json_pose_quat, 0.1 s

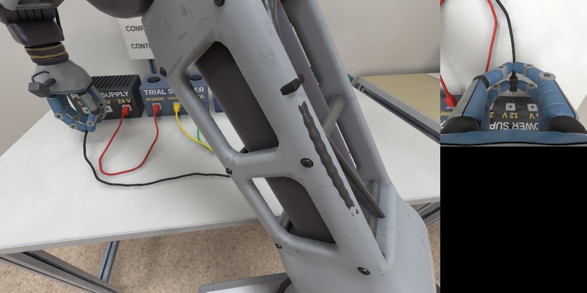R 751 467 902, -3 0 -100, -6 100 0, 0, tips 18 -7 148, 18 5 146, -18 12 145, -18 -13 145. Base. Head -7 43. Camera 332 180 1173, 73 -9 -68, -12 -99 0
{"arm": {"position": [0.751, 0.467, 0.902], "rotation": [0.013, 0.030, -0.999, 0.000], "gripper": 0.000, "thumb": [0.018, -0.007, 0.148], "index": [0.018, 0.005, 0.146], "middle": [-0.018, 0.012, 0.145], "ring": [-0.018, -0.013, 0.145]}, "base": [0.000, 0.000, 0.000], "head": [-0.122, 0.752]}

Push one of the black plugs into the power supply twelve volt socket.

{"arm": {"position": [0.765, 0.463, 0.889], "rotation": [0.013, 0.008, -1.000, 0.000], "thumb": [0.018, 0.029, 0.123], "index": [0.018, -0.037, 0.112], "middle": [-0.018, -0.029, 0.117], "ring": [-0.018, 0.027, 0.118]}, "head": [-0.123, 0.751]}
